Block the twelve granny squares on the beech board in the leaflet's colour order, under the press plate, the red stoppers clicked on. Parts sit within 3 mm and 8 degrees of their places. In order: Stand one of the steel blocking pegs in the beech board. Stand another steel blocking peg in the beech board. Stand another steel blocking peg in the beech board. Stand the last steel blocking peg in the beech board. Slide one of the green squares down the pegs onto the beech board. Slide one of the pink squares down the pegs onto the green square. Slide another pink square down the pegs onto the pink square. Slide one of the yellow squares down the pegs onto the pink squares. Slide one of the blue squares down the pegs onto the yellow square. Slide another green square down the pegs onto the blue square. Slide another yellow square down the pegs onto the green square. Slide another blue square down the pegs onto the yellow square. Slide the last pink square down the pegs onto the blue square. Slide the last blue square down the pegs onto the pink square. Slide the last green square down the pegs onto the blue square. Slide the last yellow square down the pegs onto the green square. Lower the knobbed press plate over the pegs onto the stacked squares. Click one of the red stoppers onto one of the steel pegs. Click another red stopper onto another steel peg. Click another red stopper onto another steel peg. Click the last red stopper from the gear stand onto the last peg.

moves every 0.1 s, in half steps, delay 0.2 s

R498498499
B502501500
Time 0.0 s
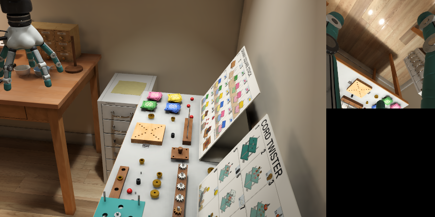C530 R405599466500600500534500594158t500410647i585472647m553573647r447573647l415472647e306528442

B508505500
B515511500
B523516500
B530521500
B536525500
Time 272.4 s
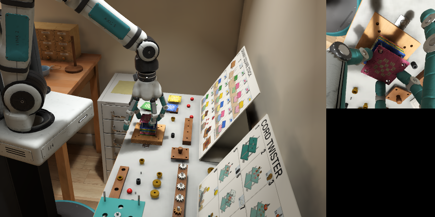C530 R492647486502600497588497452050t500467646i589471645m521528646r481526646l411471645e409527469

R498504499
R498506499
R499508497
R499508497
R498506499
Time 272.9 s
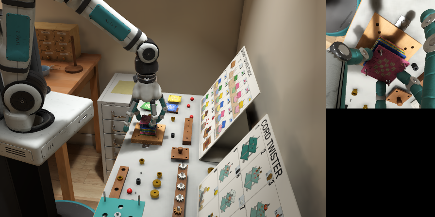C530 R492649486502600497588497452050t500467646i589471645m521528646r482526646l411471645e410527470

R498506499
R498508499
R498508499
R498506499
hold
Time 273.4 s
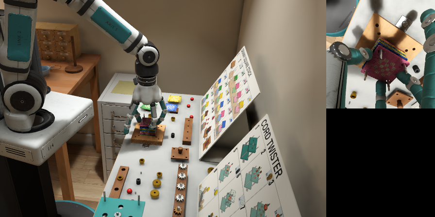C530 R492651486502600497588497452050t500467646i589471645m521528646r482526646l411471645e411527470

hold
hold
Rt500502500m498496499r501500500
Rt500499500m500499500r500499500
Rm500501500r500501500
Rm500501500r499501500
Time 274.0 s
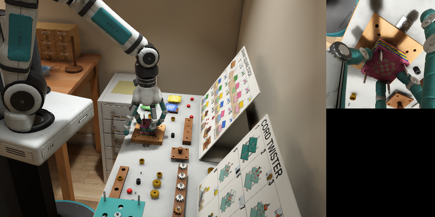C530 R492652486502600497588497452051t500467647i589471645m521528647r482526646l411471645e412527470

Rt500500499m501501500r499502500
Rt500499500i502499499m501501500r499502500l498500499
Rt500494500i503499499m503504500r497505500l497499499
Rt500492500i513496492m504505499r495507500l487496493
Ri516495490l484495491
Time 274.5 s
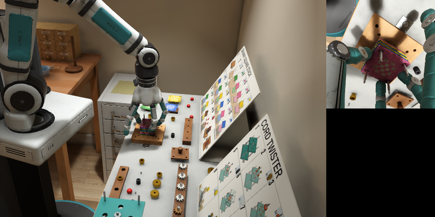C530 R492652486502600497588497452054t500465646i590471645m522530647r481527646l410471644e412527470

Ri516495489m501502500l485495490
Ri512496491l489496491
Rt500500501i508497493l495498495
Rl494498494
hold
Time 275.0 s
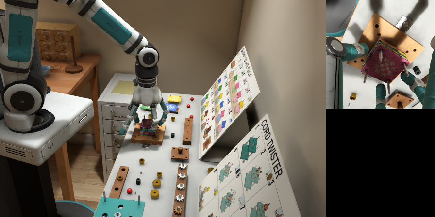C530 R492652486502600497588497452068t500458646i610465632m525535647r476534646l394465635e412527470

hold
hold
R499484497i501500499
R499468497l495499495
R498454499
R499446502
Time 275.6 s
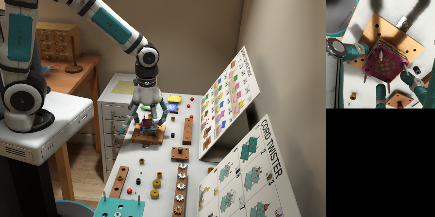C530 R492651486501600497588497452068t500458647i612464630m525535647r476534646l392465634e411527470

R506444513
R512452526t500498500m501501500r499501501
R521476549499494502500t500495500m503504500r496504501
R527500566502486501500t500494500r496505501
R532512577502478501500r497504500
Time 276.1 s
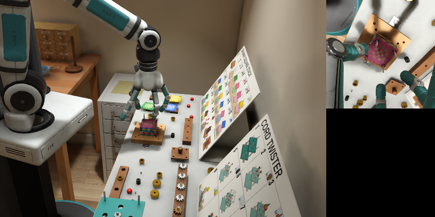C530 R493638489502600497588497452068t500458647i613464629m525535647r476534646l392465633e405526469

R535512581502474501500m502502500
R537512580502472501500m501501500
R538512578503472499500
R537514577504472500500
R532514577504472500500
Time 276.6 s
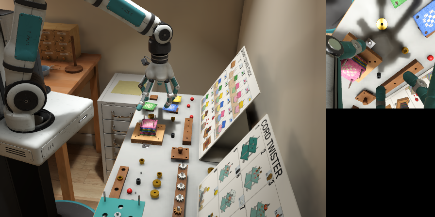C530 R504640512501600497596499473080t500452647i613464629m528539647r472539647l392465633e422530478

R533516575503472499500
R533516572503474499500
R526524561503478499500
R519534545503484499500
R511544524501492498500
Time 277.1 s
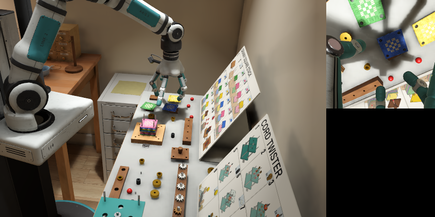C530 R514645532500600500600500499080t500452647i613464629m528539647r472539647l392465633e435537488

R502548508
R497542501
R498536499
R498526499
R498520499
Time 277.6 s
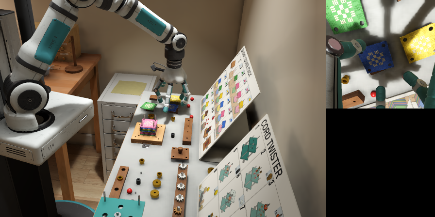C530 R516656537500600500600500504080t500452647i613464629m528539647r472539647l392465633e440541492

R498512499
R498506499
R498502499
R497502498
hold
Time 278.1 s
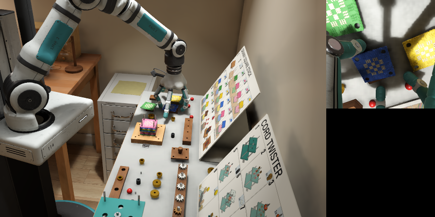C530 R516662537500600500600500504080t500452647i613464629m528539647r472539647l392465633e442543493

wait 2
R498496499
Rt500503500m499498500r501498500
R498496499t500506500m497496500r503496500
hold
Rt500506500m497496500r503496500
Rt500506500m497496500r503496500
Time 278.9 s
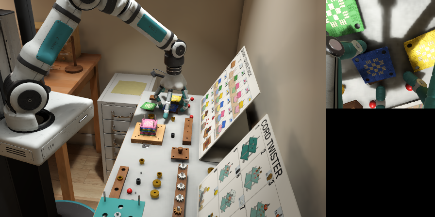C530 R516662537501600500600499504074t500455647i613464629m527537647r473537647l392465633e442543493

Rt500506500m497496500r503496500
Rt500506500m497496500r503496500
Rt500506500m497496500r503496500
Rt500506500m497496500r503496500
Rt500501500m497496500r500499500
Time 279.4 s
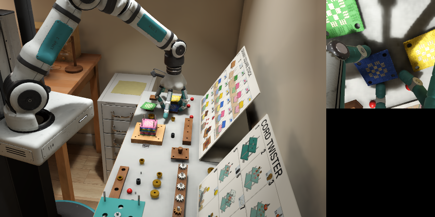C530 R516662537501600500600499504059t500464647i613464629m523531647r477531647l392465633e442543493

Rt500503499m499499500r501498499
Rt500506497i498500502m498497498r503495498l496499497
R498498499t500510497i494502505m497496498r505493498l500499500
Rt500509497m497495498l504501503
Ri494502505m498497499r505493498l507502506
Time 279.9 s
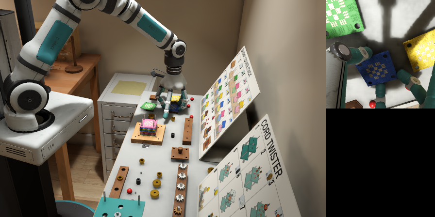C530 R516662537501600500600499504055t500467647i612464630m520528646r478531647l390465632e442543493

Ri494502505r505492497
Ri494502505m497498499l506502505
Rt500507498i494502504
Ri494502504
Ri493502504
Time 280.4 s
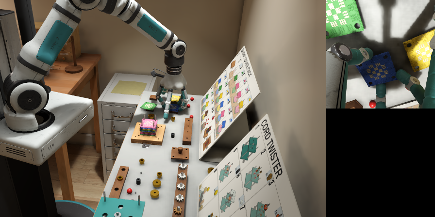C530 R516662537501600500600499504054t500468647i602467638m520528646r478531647l399467639e442543493

Rt500507497i493502504
Ri493502504r504491497
R498494499i493502504
R498492499
R498488499
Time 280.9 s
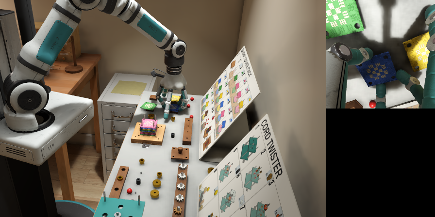C530 R516662537501600500600499504054t500467647i594470643m520528646r478531647l400467640e442543493

R499484497
R498482499
R497478498
R497472498
R497464498
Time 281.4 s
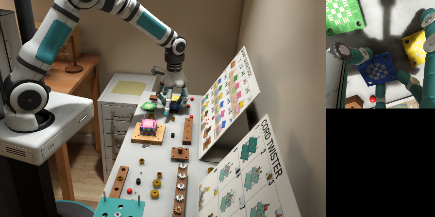C530 R516658537501600500600499504054t500467647i590471645m520528646r477531647l400467640e441542493

R495452497
R493444493500498500500
R485446474500496500500
R476454455500496500500
R468468438499494502500
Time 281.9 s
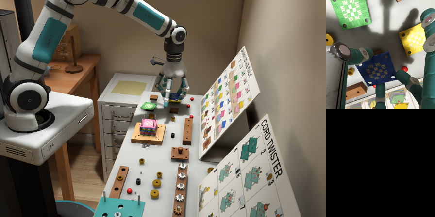C530 R515646535501600500600499506054t500467647i590471645m520528646r477531647l400467640e435537488

R464480428499492502500
R460486424500492500500
R460488421500494500500
R460488421500494500500
R462488425499494502500m499499500r505492497
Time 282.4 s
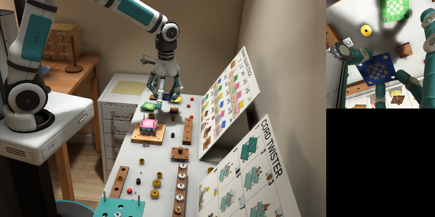C530 R505640516501600501599499512054t500467647i590471645m520528646r477531647l400467640e422530478

R466490427499494502500
R468494431
R469500436498498499500
R473506445
R476510455
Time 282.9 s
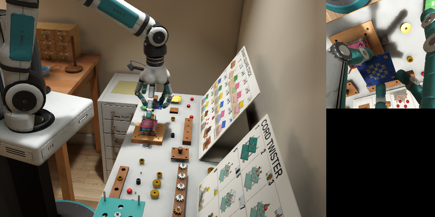C530 R497638498500600501599500516054t500468646i590471645m520528646r478531647l400467640e412527471

R483512463
R489510479
R495508492
R499506497
R501504498
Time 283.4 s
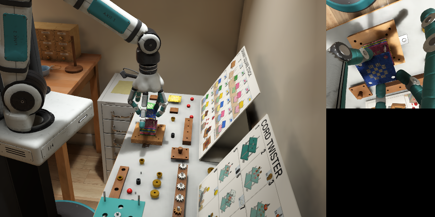C530 R492642489501600500599499516054t500468646i590471645m520528646r478531647l400467640e407527469

hold
R498500499
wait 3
R498500499500498500500
R498502499
R497506501
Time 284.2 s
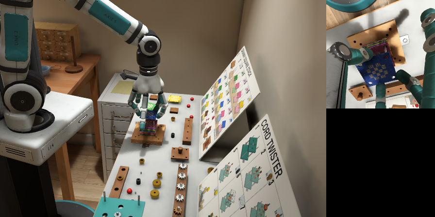C530 R493642489500600500599500516054t500468646i590471645m520528646r478531647l400467640e408527469

R497506501
R498506499
R499504497
R498504499
R498504499
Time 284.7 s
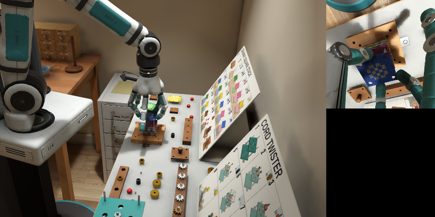C530 R493644489500600500599500517054t500468646i590471645m520528646r478531647l400467640e408527469

R498504499
R498504499
hold
R498502499
hold
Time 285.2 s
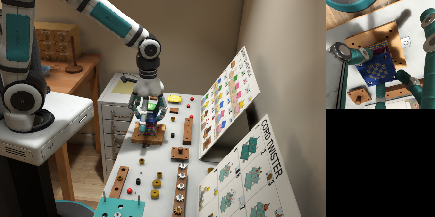C530 R493646489500600500599500517054t500468646i590471645m520528646r478531647l400467640e409527470

R499502497
R499502497
R498502499
R498502499
hold
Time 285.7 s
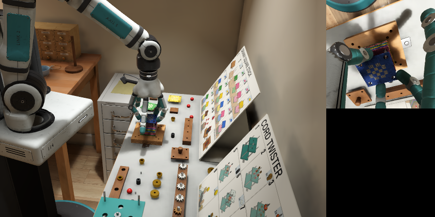C530 R493647489500600500599500517054t500468646i590471645m520528646r478531647l400467640e410527470

R497502498
R497504498t500506498m498499499r505491497
R498504499
R500504500
R500506500
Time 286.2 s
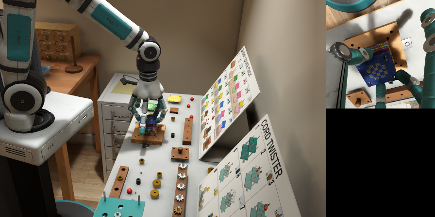C530 R493648489500600500599500517054t500468646i590471645m520528646r478531647l400467640e410527470

R498508499
R497508498
R497508498
R498506499
R498504499
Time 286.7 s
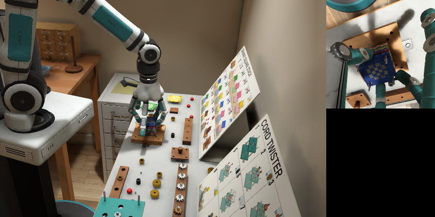C530 R493650489500600500599500517054t500467647i590471645m520528646r478531647l400467640e412527470

hold
hold
hold
Rt500503499m499500500r502495499
Rt500501500m500499500r500499500
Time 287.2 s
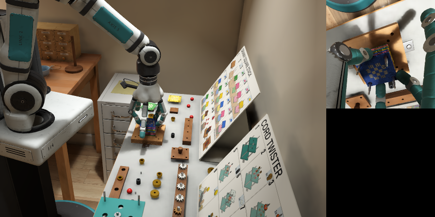C530 R493651489500600500599500517054t500467647i590471645m520528646r478531647l400467640e413527470

Rt500499500m500501500r500501500
Rm501501500r500501500
Rt500499500r500501500
Rt500499500m501502500r499501500
Rt500494500i502500499m503504500r497504500l499500499
Rt500492499i512496493m504505500r496504499l494498495
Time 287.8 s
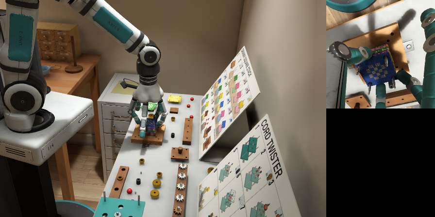C530 R493651489500600500599500517058t500466647i590471645m521529646r477533647l400467640e413527470

Ri516495490r498503499l493498494
Rt500497500i516495489r500500499l491497493
Ri512496491r501499500l492497493
Ri509497493r501498500l494498495
Ri506498495l497499497
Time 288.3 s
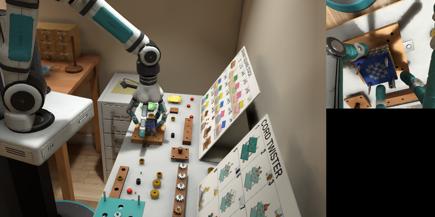C530 R493651489500600500599500517070t500458646i605466636m524534646r474536646l392465634e413527470

Rl497499497
hold
Ri502499498
hold
R500490500
R500476500i501500499
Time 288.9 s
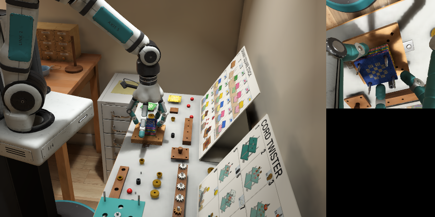C530 R493651489500600500599500517069t500458647i611464631m525535646r475534646l389464631e413527470

R498460499
R497448498
R497446508
R498456529
R497476554500502500500
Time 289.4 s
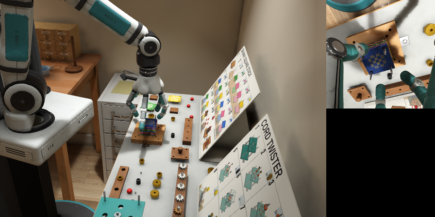C530 R493640490501600500599499517069t500458647i613464629m525535646r475534646l389464631e406527469

R495498572502506501500
R494512581502510501500
R495516587500512500500
R494516588500512500500
R495516587502512501500
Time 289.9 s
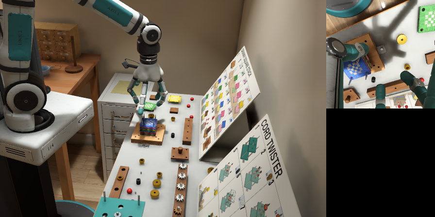C530 R492639507500600500599500512069t500458647i613464629m525535646r475534646l389464631e409527471

R498516583503514499500
R499516582503512499500
R500520575503510499500
R499528566503510499500
R499538547500508500500
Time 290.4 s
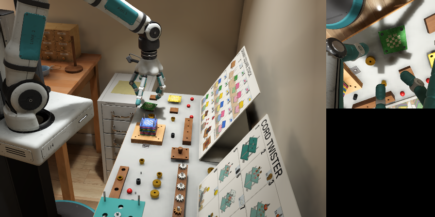C530 R491644531500600500600500500069t500458647i613464629m525535646r475534646l389464631e418529480

R498548522
R497550505503500499500
R498544499
R499532497
R498522496
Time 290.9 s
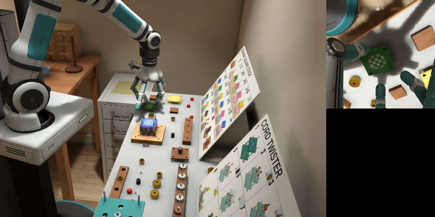C530 R492657539500600500600500495069t500458647i613464629m525535646r475534646l389464631e426534489

R497512498
R498508499
R498506499
R499504497
hold
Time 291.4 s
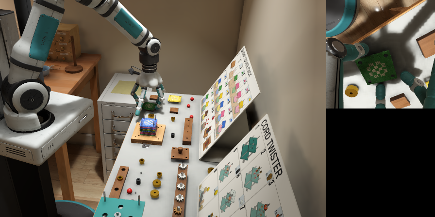C530 R491661539500600500600500496069t500458647i613464629m525535646r475534646l389464631e428535490

hold
R497498498
hold
hold
Rt500504500m499497500r502498500
Rt500505500m498496500r503496500
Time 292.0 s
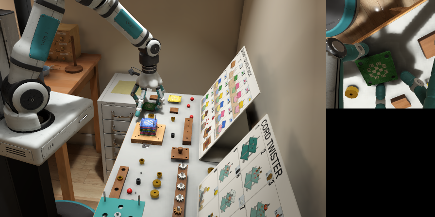C530 R491662539500600500600500496069t500458647i613464629m525535646r475534646l389464631e428535490

Rt500505500
Rt500505500m497497500r503496500
Rt500505500m497497500r503496500
Rt500505500m497497500
Rt500500499m498496500r499500500
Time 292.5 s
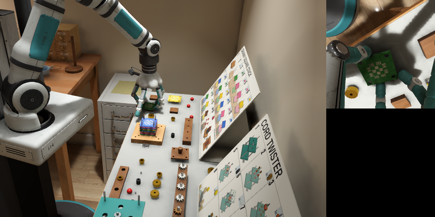C530 R491662539500600500600500496058t500464647i613464629m522531646r478531647l389464631e428535490

Rt500504498i499500500m499499499r501497499l498500498
Rt500507497i496501504m498497498r504495498l501500501
Rt500509498i494502505r505494498l505502504
Rt500507498i494502505m497497499l507502506
Ri493502506r504493498l507502506
Ri494502504l506502505
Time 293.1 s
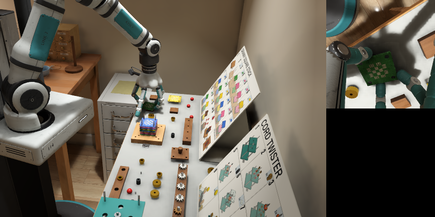C530 R491662539500600500600500496055t500466646i611464631m521529646r478531647l391464633e428535490

Ri497501502
R498494499
R498490499i495502503l502501501
R498488499
R499484497
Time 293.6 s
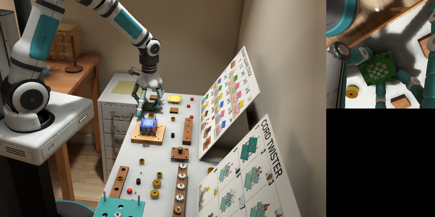C530 R491661539500600500600500496055t500467646i600467639m521529646r478531647l399467639e428534490

R501480498i496501502l503501502
R500474500i496501502l505502503
R498468499
R498458499i496501502
R498450496l503501501
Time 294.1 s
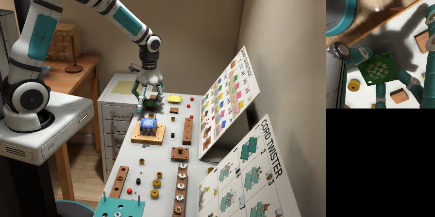C530 R491656539500600501600500496055t500467646i594470643m521529646r478531647l404469642e425533488

R500446486500496500500
R500450467500492500500i498501501m497498499l503501501
R501462446500488500500l504501502
R501476430499486502500
R501486418497486501500
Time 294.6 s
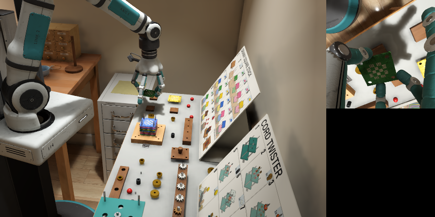C530 R492644534501600501600499500055t500467646i590471645m520529646r478531647l408470644e418530481

R502488414498484499500
R500488413500484500500
R501488416500486500500
R500490420498488499500
R501492423498488499500
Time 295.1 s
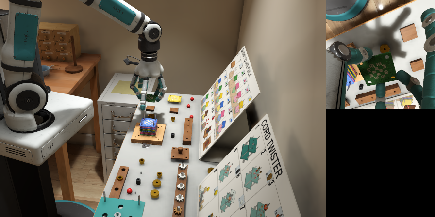C530 R492640512500600501599500514055t500467646i590471645m520529646r478531647l411471645e411527473

R499498429
R499502438
R498506450i499500500r505493497
R501510461
R500510474
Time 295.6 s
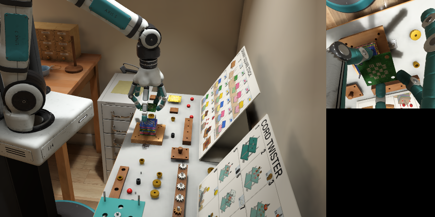C530 R492639495500600501598499521055t500467646i590471645m520529646r478531647l411471645e407527469

R498510487
R499508494
R498506499
R498502499500498500500
R498500499
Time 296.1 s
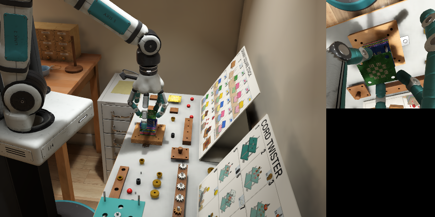C530 R493642489500600500598500521055t500467646i589471645m520529646r478530646l411471645e407527469

R498500499500500500500
hold
R498498499
R500498500
R500500500
R500502500
R498504499
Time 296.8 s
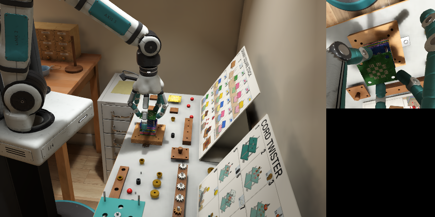C530 R493643489500600500598500521055t500467646i589471645m520529646r478530646l411471645e408527469

R498504499
R498504499
R498504499r506493497
R498504499
R498504499
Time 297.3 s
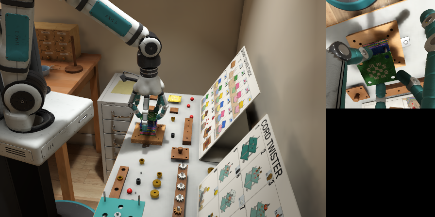C530 R493644489500600500598500521055t500467646i589471645m520529646r478530646l411471645e409527469

R498504499
R498504499
R498504499
hold
R499500497
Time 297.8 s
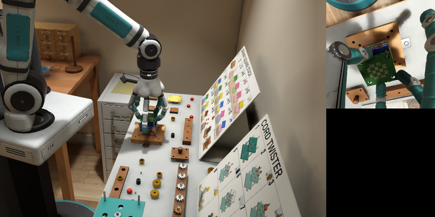C530 R493646489500600500598500521055t500466646i589471645m520529646r479531646l411471645e410527470

R499500497
R498502499
hold
R498502499
R498502499
